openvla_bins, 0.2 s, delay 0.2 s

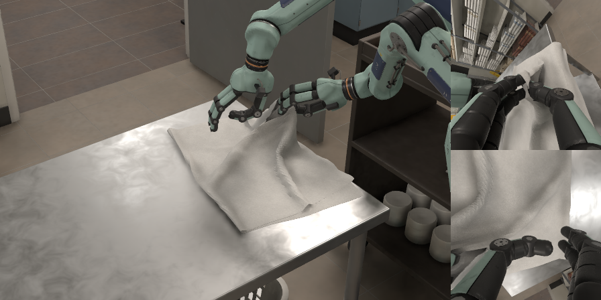R 44 -70 2037, -20 83 52, -96 -6 -26, 27, tips 0 29 140, 15 78 178, -15 79 178. L 168 -119 2072, -86 22 46, 51 44 74, 0, tips 0 6 177, 15 -6 179, -15 -5 179. Camera 1191, 0 -82 -57

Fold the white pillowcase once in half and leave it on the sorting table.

123 138 134 128 128 128 48 128 128 128 128 128 128 128 128 128 128 128 128 128 128 128 0 128 128 128 128 128 128 128 128 128
